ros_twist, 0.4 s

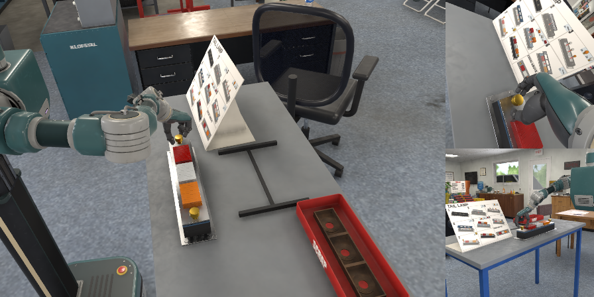R 466 134 91, 1 -2 -100, 66 75 -1, 38, tips 15 20 124, 24 73 125, 6 74 125, -10 40 65, -22 39 59. Base. Camera 548 -892 828, 5 78 -62, 99 -11 -5

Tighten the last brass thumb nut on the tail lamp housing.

twist: {linear: {x: 0.000, y: 0.000, z: 0.000}, angular: {x: -0.01, y: 0.00, z: 1.16}}
gripper: {position: 0.038}
thumb: {thumb_x: 0.000, thumb_y: 0.000, thumb_z: 0.000}
index: {index_x: 0.000, index_y: 0.000, index_z: 0.000}
middle: {middle_x: 0.000, middle_y: 0.000, middle_z: 0.000}
ring: {ring_x: 0.000, ring_y: 0.000, ring_z: 0.000}
little: {little_x: 0.000, little_y: 0.000, little_z: 0.000}
cmd_vel: {linear: {x: 0.000, y: 0.000}, angular: {z: 0.000}}
